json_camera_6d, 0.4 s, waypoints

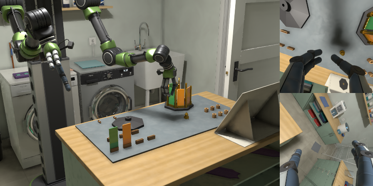R -272 -57 1043, 41 78 -47, -8 -48 -87, 126, tips 0 -75 146, 12 74 147, -12 74 147. L 167 1 1686, 2 98 18, 69 -14 71, 22, tips 0 20 145, 12 -19 147, -12 -19 147. Base. Camera 1573, -2 -95 -32
{"right": {"position": [-0.272, -0.057, 1.043], "rotation": [0.908, -0.395, 0.141, -0.075, -0.485, -0.871], "gripper": 0.126, "thumb": [0.000, -0.075, 0.146], "index": [0.012, 0.074, 0.147], "middle": [-0.012, 0.074, 0.147]}, "left": {"position": [0.167, 0.001, 1.686], "rotation": [-0.720, -0.111, 0.685, 0.694, -0.138, 0.707], "gripper": 0.022, "thumb": [0.000, 0.020, 0.145], "index": [0.012, -0.019, 0.147], "middle": [-0.012, -0.019, 0.147]}, "base": [0.000, 0.000, 0.000]}

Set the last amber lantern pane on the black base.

{"right": {"position": [-0.271, -0.057, 1.043], "rotation": [0.908, -0.395, 0.142, -0.075, -0.485, -0.871], "gripper": 0.126, "thumb": [0.000, -0.075, 0.146], "index": [0.012, 0.074, 0.147], "middle": [-0.012, 0.074, 0.147]}, "left": {"position": [0.097, 0.051, 1.576], "rotation": [-0.221, -0.246, 0.944, 0.968, 0.060, 0.242], "gripper": 0.022, "thumb": [0.000, 0.021, 0.145], "index": [0.012, -0.019, 0.147], "middle": [-0.012, -0.019, 0.146]}, "base": [0.000, 0.000, 0.000]}
